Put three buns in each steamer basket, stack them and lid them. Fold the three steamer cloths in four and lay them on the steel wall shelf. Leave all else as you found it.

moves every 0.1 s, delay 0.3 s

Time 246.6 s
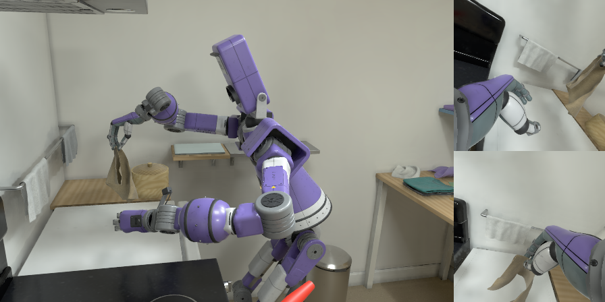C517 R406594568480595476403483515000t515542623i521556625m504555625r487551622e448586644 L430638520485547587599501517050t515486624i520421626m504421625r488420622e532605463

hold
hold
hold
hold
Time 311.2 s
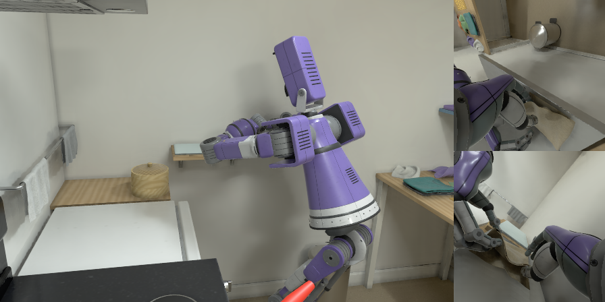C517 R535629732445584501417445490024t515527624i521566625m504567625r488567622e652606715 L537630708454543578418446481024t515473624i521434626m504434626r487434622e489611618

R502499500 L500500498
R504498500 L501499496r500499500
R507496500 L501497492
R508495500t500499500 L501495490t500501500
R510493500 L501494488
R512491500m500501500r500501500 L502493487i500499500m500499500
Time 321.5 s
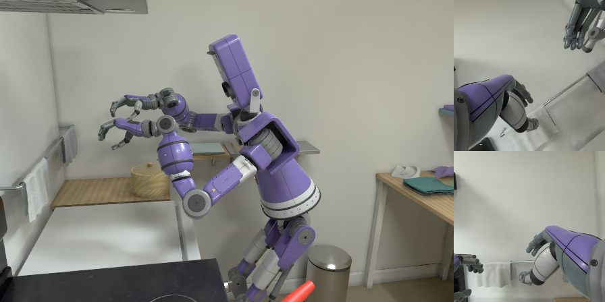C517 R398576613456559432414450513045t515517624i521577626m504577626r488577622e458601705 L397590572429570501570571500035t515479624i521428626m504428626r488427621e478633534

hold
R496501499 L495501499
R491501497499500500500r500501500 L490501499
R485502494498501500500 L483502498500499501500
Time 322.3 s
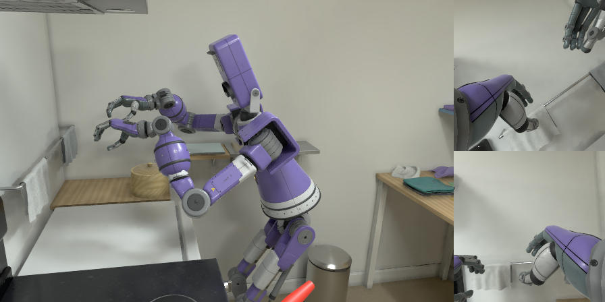C517 R394576611456558431414451514045t515517624i521577626m504577626r488578622e456601703 L392591571428570500570572500035t515479624i521428626m504428626r488427621e477632535

R468504489495502501500t500499501m500501500e490503481 L465507496500498503500
R468503490495502501500 L464507495
R468502490495502501500t500499500r500501500 L463506495500499503500
R468503490496502500500 L463505494500498503500
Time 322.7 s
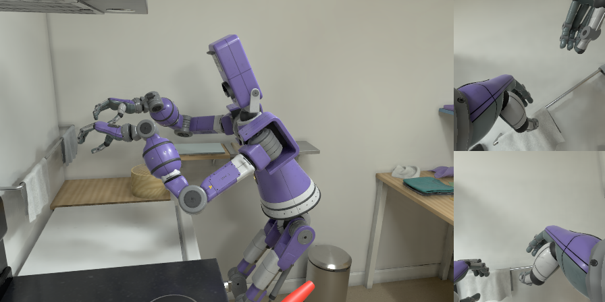C517 R381577607455554429414452518046t515517624i521577626m504577626r488578622e452604695 L379593569427569498569573502036t515479624i521428626m504428626r488427621e475631538

R468504490496502500500 L464505494e490484504
R471502492496502500500 L468504496500499502500e490481500
R477502493497502501500i500501500 L475503496500499502500e492485501
R483501495497501501500 L481503498e494490505
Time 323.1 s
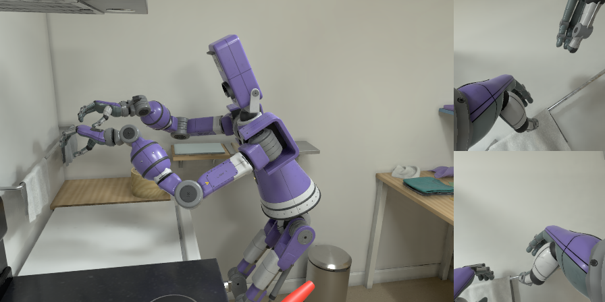C517 R366579601453549426415454524047t515516624i521578626m504578626r488579622e448605684 L361596566425566496566575503036t515479624i521428626m504428626r488427621e470625542

R488501496 L487502499500499501500e496494506
R494500498499501500500 L493501499
R498500499
hold
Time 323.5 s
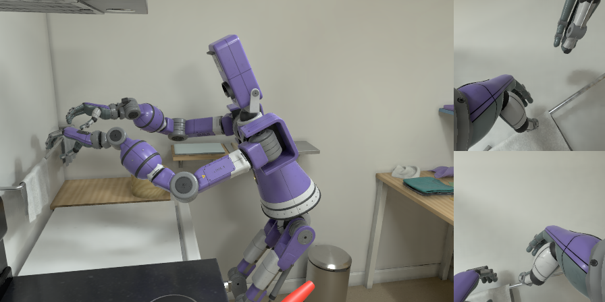C517 R359579599452546425415454527048t515516624i521578626m504578626r488579622e446605679 L354597565424565496565576504036t515479624i521428626m504428626r488427621e467621542

hold
L498503500
L494506500
L490509500
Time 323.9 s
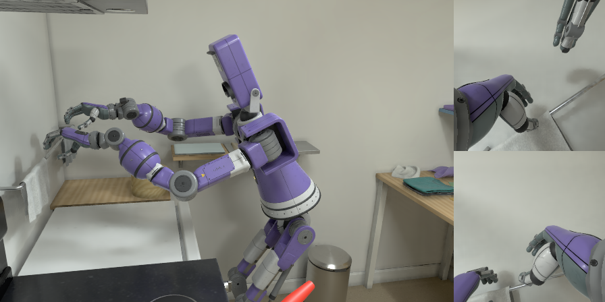C517 R358579598451546426415454527048t515516624i521578626m504578626r488579622e446604678 L352597565424564495564576504036t515479624i521428626m504428626r488427621e467620543

L487510500
L486512499
L486512500
L486511500
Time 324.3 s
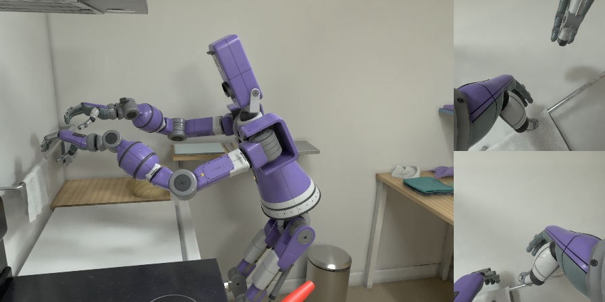C517 R358579598451546426415454528048t515516624i521578626m504578626r488579622e446604678 L349601565424565495564576504036t515479624i521428626m504428626r488427621e466619545

L487510500
L489509501
L492507501
L496504500
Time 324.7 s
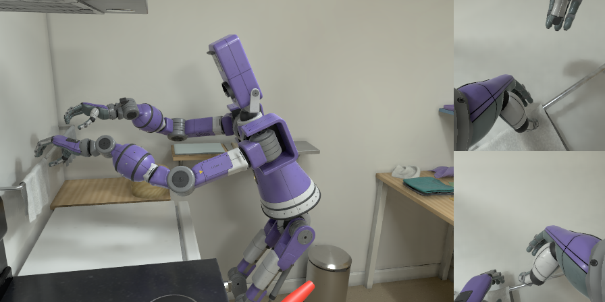C517 R358579598451546426415454528048t515516624i521578626m504578626r488579622e446604678 L344605564424565495564576504036t515479624i521428626m504428626r488427621e464618548

hold
hold
hold
hold
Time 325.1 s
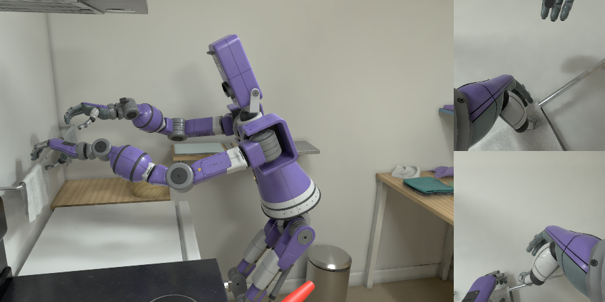C517 R358579598451546426415454528048t515516624i521578626m504578626r488579622e446604678 L341607564424564495564576504036t515479624i521428626m504428626r488427621e463616551

Lt500497500i500504500m500504500r500502500
Lt500495500i500506500m500506500r500504500
Li500506500
Lt500496500i500506499m500506499r500504500
Lt500496501i500506500m500506500r500504500
Lt500496500i500505500m500505500r500504500
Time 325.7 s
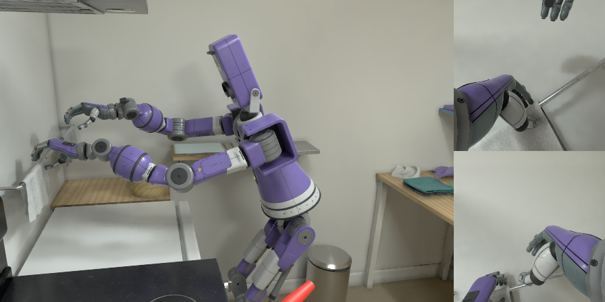C517 R358579598451546426415454528048t515516624i521578626m504578626r488579622e446604678 L341607564424564495564576504028t515475624i521432626m504432626r488430621e463616551

Lt500495500i500505500m500505500r500504500
Lt500494500i500506500m500506500r500504500
Li500506500r500504500
Lt500495500i500507500m500506500r500504500
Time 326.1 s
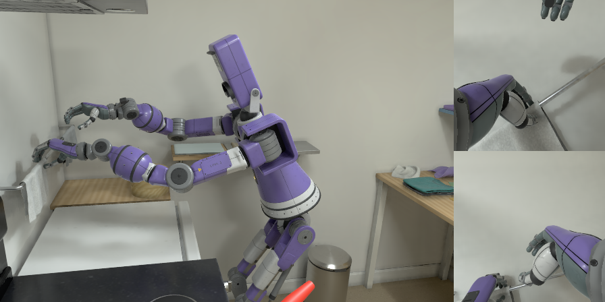C517 R358579598451546426415454528048t515516624i521578626m504578626r488579622e446604678 L341607564424564495564576504017t515471625i521439626m504439626r488435621e463616551

Lt500493499i500509499m500507499r500504500
Lt500494499i499505498m500507499r500504500
R499501500 Lt500493498i499508497m500504498r500507500
Lt501487496i499511496m501505497r500511500
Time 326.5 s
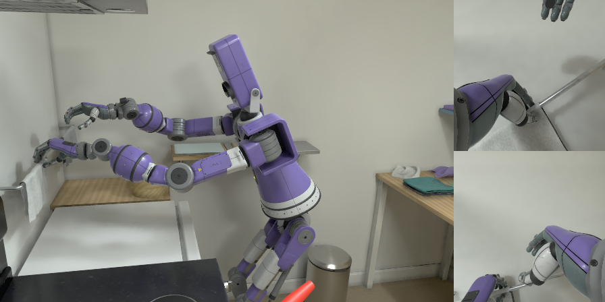C517 R358579598451546426415454528048t515516624i521578626m504578626r488579622e446604678 L341607564424564495564577504011t515468625i522441627m504443627r488440621e463616551

Lr500510500
Li499511497r500505499
Lr501505498
Lm500505498r501506497
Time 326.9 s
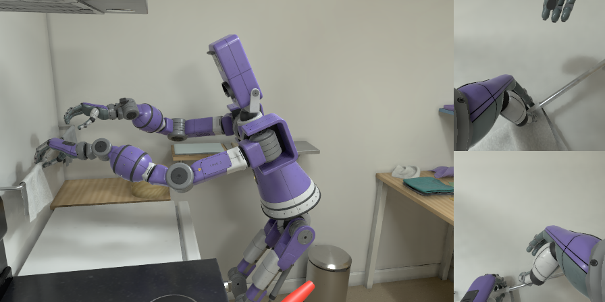C517 R358579598451546426415454528048t515516624i521578626m504578626r488579622e446604678 L341607564423564495564577504010t515468625i522442627m504444627r487445623e463616551

Lr501505498
hold
hold
hold
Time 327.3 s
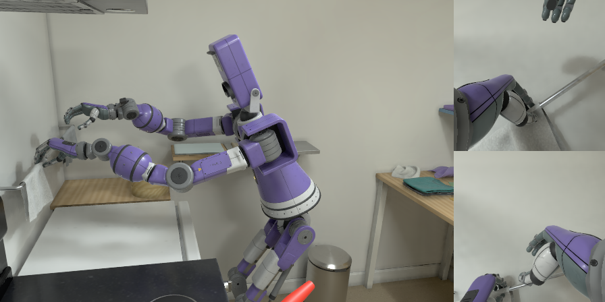C517 R358579598451546426415454528048t515516624i521578626m504578626r488579622e446604678 L341607564423564495564577504010t515468625i521443627m504444627r487445623e463616551

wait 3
L501502500t502479494i499514495m501507497r501506497
L502501500t503469488i498521492m501511495r501508497
L503500500t504463483i498524489m501513493r502509496
Lt504463483i500524489
L504499500r502509496
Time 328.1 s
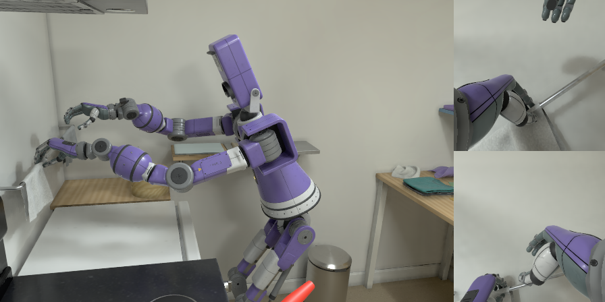C517 R358579598451546426415454528048t515516624i521578626m504578626r488579622e446604678 L341607564423564495564577504010t515468625i521443627m504444627r487445623e463616551

L505498501
L506497501501500500500
L507496501i499525489
L508496502r501509496
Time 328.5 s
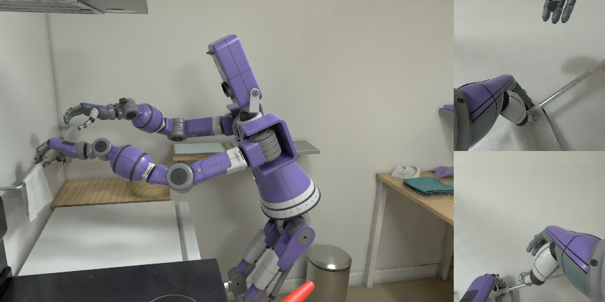C517 R357579598451546426415455528048t515516624i521578626m504578626r488579622e446604678 L341607564424564495564577504008t516467625i520443627m505444627r487445624e463616550

L508495502
L506498501t503465484
L500502499t503472486i498520491m500509496
L500500499t503471486
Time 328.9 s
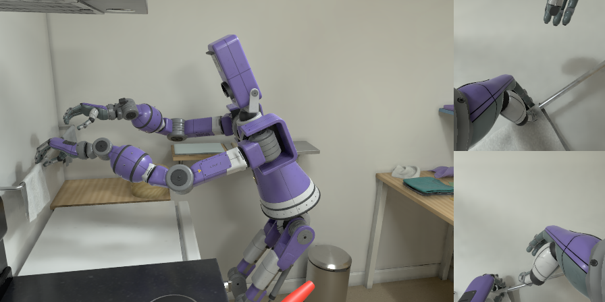C517 R357579598451546426415455527048t515516624i521578626m504578626r488579622e446604678 L342606564423564496564577504007t516466625i522444627m505444626r487445623e464617549

L502499500t503470485i498521490
L502499500
L502498500m501509495
L502498499
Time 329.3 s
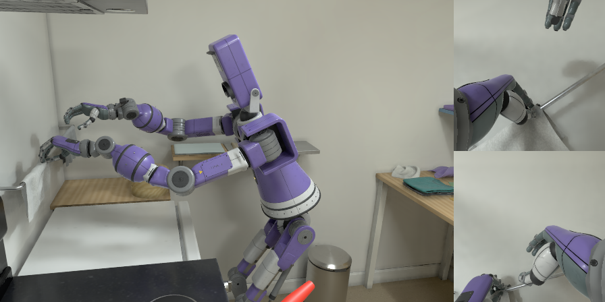C517 R358579598451546426415454528048t515516624i521578626m504578626r488579622e446604678 L344605565424564496564577504000t515461624i520447626m504448625r488454620e464618549

L503498500
L503498500
L503497500
L502497500
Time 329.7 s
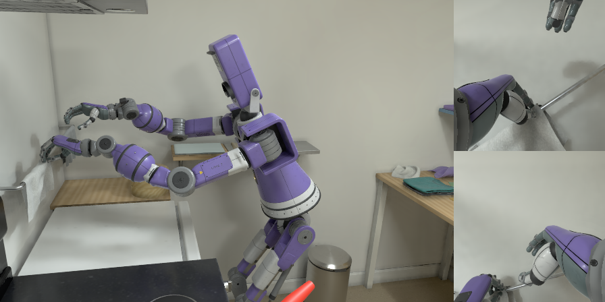C517 R358579598451546426415454528048t515516624i521578626m504578626r488579622e446604678 L345604565424564496564577504000t516460624i521447626m504448625r488454620e465618548

L502498500
hold
hold
hold
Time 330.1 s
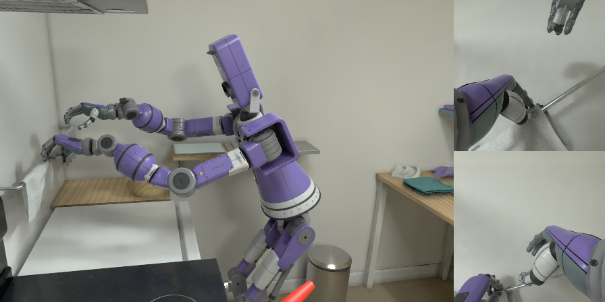C517 R358579598451546426415454528048t515516624i521578626m504578626r488579622e446604678 L346603565424564496564576504000t516460624i521447626m505448625r488454620e465619547

hold
hold
hold
hold
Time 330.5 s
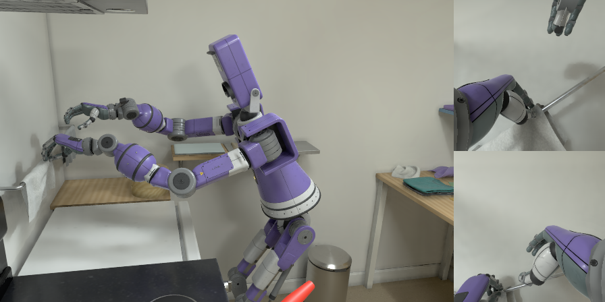C517 R358579598451546426415454528048t515516624i521578626m504578626r488579622e446604678 L346603565424564496564577504000t516460624i521447626m505448625r488454620e465619547

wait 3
L500497500501500500500
L500494499503500500500
L500491499505500500500
L500490499506500499500
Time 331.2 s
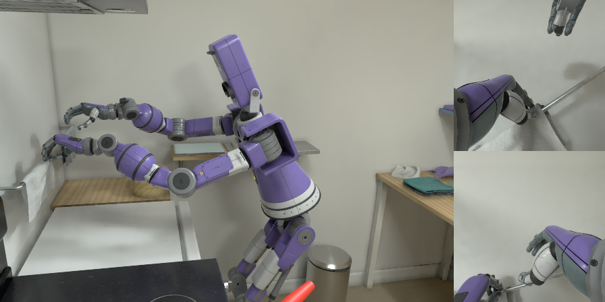C517 R358579598451546426415454528048t515516624i521578626m504578626r488579622e446604678 L346603565424564496564577504000t516460624i521447626m505448625r488454620e465619547

L499486499508500499500
L499483499509500499500
L499482498510500499500
L500482498510500499500
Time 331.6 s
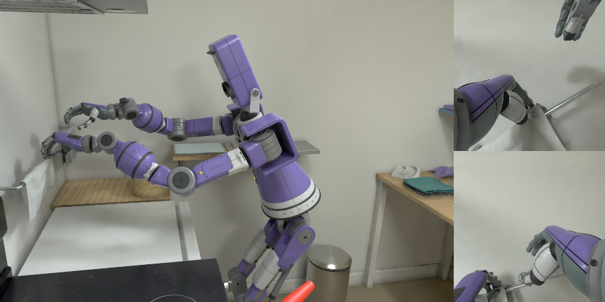C517 R358579598451546426415454528048t515516624i521578626m504578626r488579622e446604678 L346600564424565500564576509000t516460624i521447626m505448625r488454620e465618547

L499483497510500499500
L499482497510500499500
L499482497510500499500
L500483496509500499500
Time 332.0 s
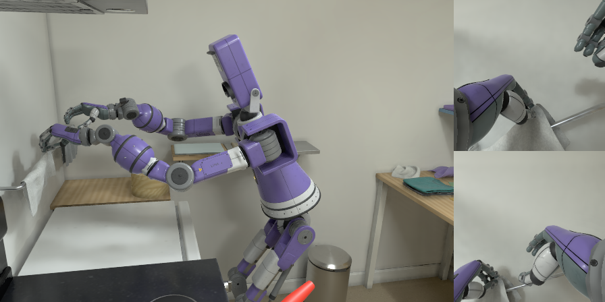C517 R358579598451546426415454528048t515516624i521578626m504578626r488579622e446604678 L346593564424565509565573519000t516460624i521447626m505448625r488454620e463614548

L500482496510501499500e498488496
L501483495510501499500
L501483494509500499500
L501484494509500499500
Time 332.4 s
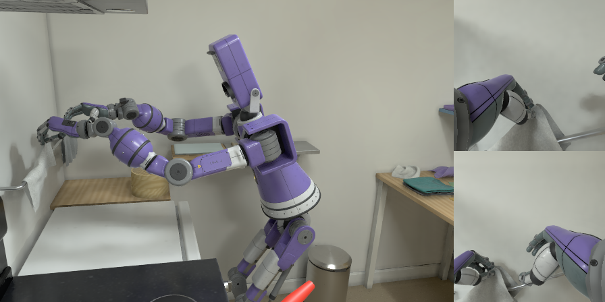C517 R358579598451546426415454528048t515516624i521578626m504578626r488579622e446604678 L346585563425564518566569529000t516460624i521447626m505448625r488454620e462609548

L501483495509501499500
L501484495509501499500
L501485496508500499500
L500488497507500499500
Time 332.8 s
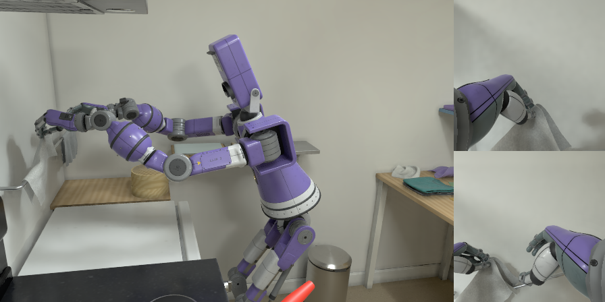C517 R358579598451546426415454528048t515516624i521578626m504578626r488579622e446604678 L346578561426561527567564538000t515460624i521447626m505448625r488454620e461605547

L500492498505500500500
L500493498503500500500
hold
hold
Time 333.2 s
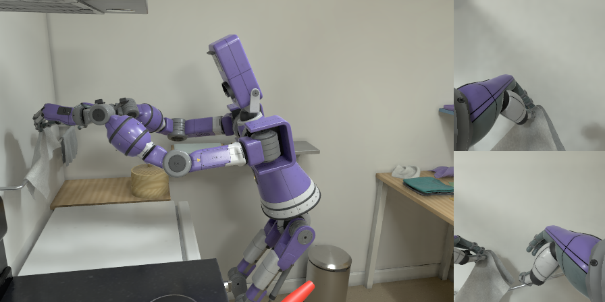C517 R358579598451546426415454528048t515516624i521578626m504578626r488579622e446604678 L346572560427558536568558545000t515460624i521447626m505448625r488454620e460601547

hold
hold
hold
hold
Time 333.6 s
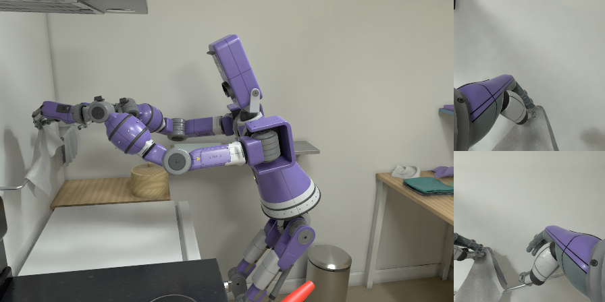C517 R358579598451546426415454528048t515516624i521578626m504578626r488579622e446604678 L347570560427557537568557546000t515460624i521447626m505448625r488454620e460600547

hold
hold
hold
hold
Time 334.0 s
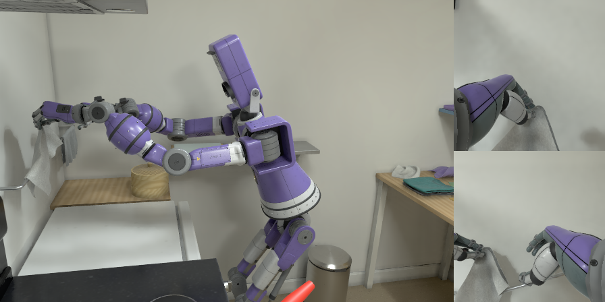C517 R358579598451546426415454528048t515516624i521578626m504578626r488579622e446604678 L347570560427557537568557546000t515460624i521447626m505448625r488454620e460600547

R499501498499499499500
R498502495498499498500
R496503491497498497500
R495504489497498496500i500499500
R494505487496497494500
R493507486495497493500
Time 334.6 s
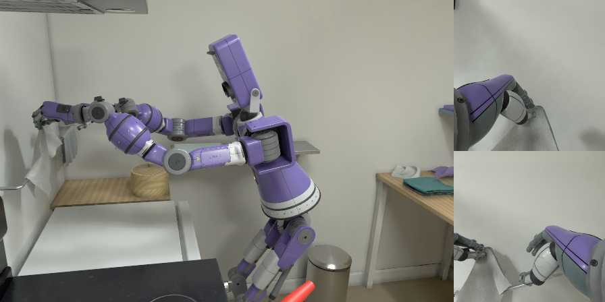C517 R357580597453545424414457527048t515516624i521578626m504578626r488579622e446604677 L347570560427557537568557546000t515460624i521447626m505448625r488454620e460600547

R492507484494496493500
R492507484494496493500
R492506486495497494500
R493505488496498495500t500501500m500499500r500499500
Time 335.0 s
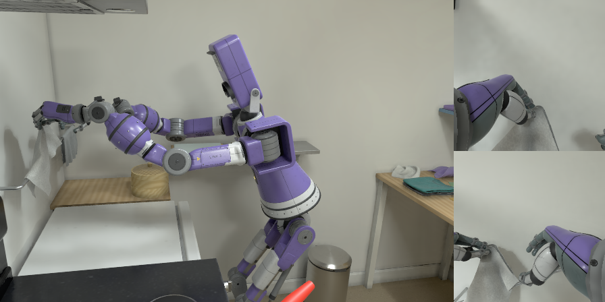C517 R355582591460544420410466526047t515516624i521578626m504578626r488579622e445603672 L347570560427557537568557546000t515460624i521447626m505448625r488454620e460600547

R496503491497498496500
R497502494498499497500
hold
hold
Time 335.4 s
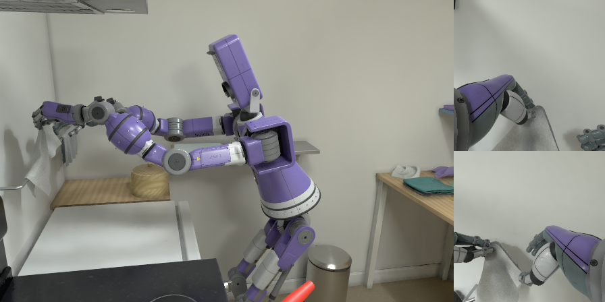C517 R353584585468542415406476524047t515516624i521578626m504578626r488578622e444602665 L347570560427557537568557546000t515460624i521447626m505448625r488454620e460600547

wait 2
R500501500
hold
R499502497
R498503494
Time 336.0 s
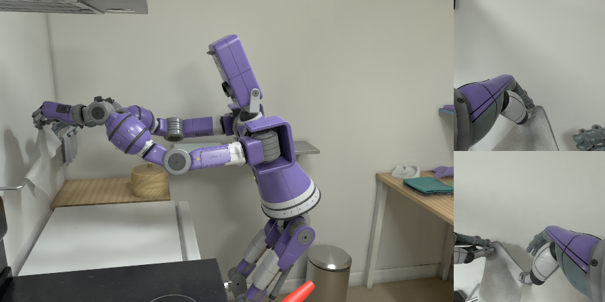C517 R352585584469542414405478523046t515516624i521578626m504577626r488578622e443601664 L347570560427557537568557546000t515460624i521447626m505448625r488454620e460600547

R497505490
R497507488
R497508486e499498489
R496509486
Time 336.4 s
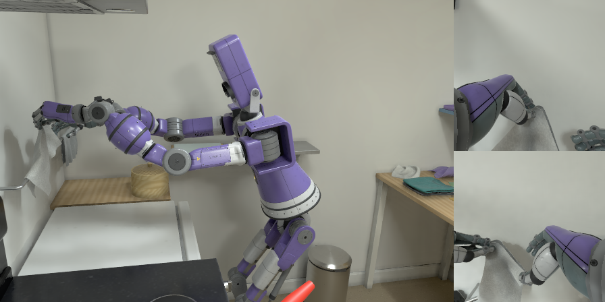C517 R352586583469541414405478523046t515516624i521578626m504577626r488578622e443601662 L347570560427557537568557546000t515460624i521447626m505448625r488454620e460600547

R496507487
R496508487
R497506489
R498505492
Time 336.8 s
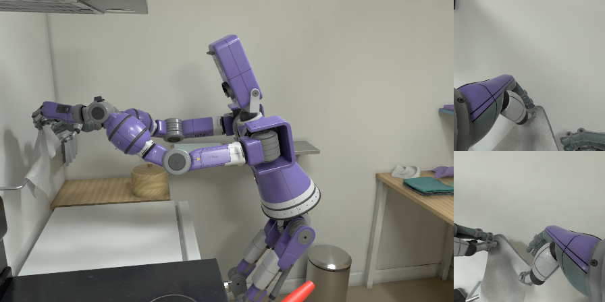C517 R351588577469541414405478523046t515516624i521578626m504577626r488578622e443600658 L347570560427557537568557546000t515460624i521447626m505448625r488454620e460600547

hold
R499501499
hold
hold
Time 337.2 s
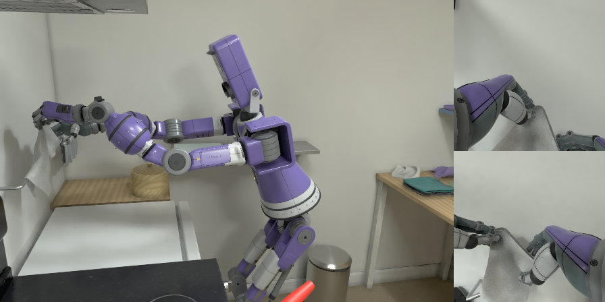C517 R350591573469542414405478523046t515516624i521578626m504577626r488578622e444600653 L347570560427557537568557546000t515460624i521447626m505448625r488454620e460600547

Rt500503500i500496500m500497500r500497500
Rt500505500i500494500m500495500r500495500
Ri500494500m500495500r500495500
Rt500504500i500494500m500494500r500495500
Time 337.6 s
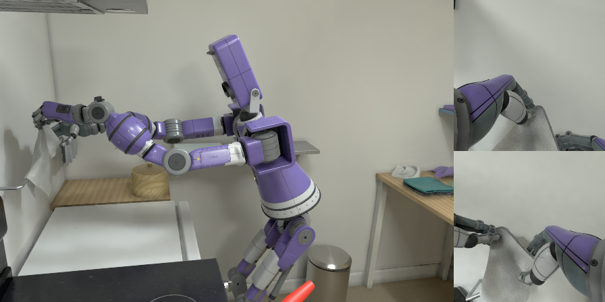C517 R349591572469542414405478523046t515516624i521577626m504577626r488578622e444600652 L347570560427557537568557546000t515460624i521447626m505448625r488454620e460600547

Rt500504500i500494500m500494500r500495500
Rt500504500i500494500m500494500r500495500
Rt500504500i500494500m500494500r500495500
Rt500504500i500494500m500494500r500495500
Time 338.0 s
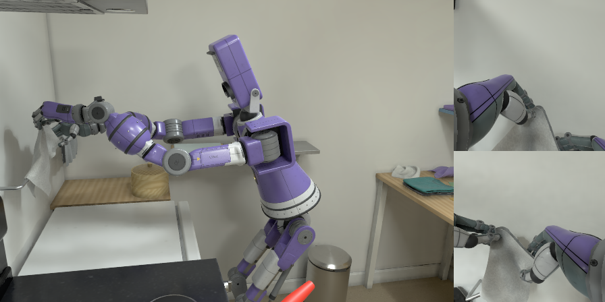C517 R349591572469542414405478523033t515522624i521570626m504570626r488571622e444600652 L347570560427557537568557546000t515460624i521447626m505448625r488454620e460600547

Rt500505500i500494500m500494500r500495500
Rt500505500i500493500m500494500r500495500
Rt500505500i500493500m500494500r500495500
Rt500505500i500493500m500494500r500495500
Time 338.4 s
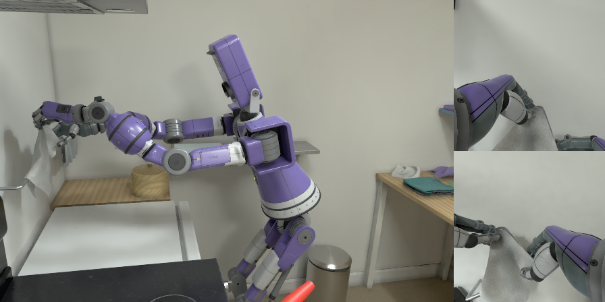C517 R349591572469542414405478523021t515526624i521562626m504563626r488565622e444600652 L347570560427557537568557546000t515460624i521447626m505448625r488454620e460600547

Rt500505500i500493499m500494499r500495500
Rt500505500i500493499m500494500r500495500
Rt500505500i500494499m500494500r500495500
Rt500505500m500495500r500495500
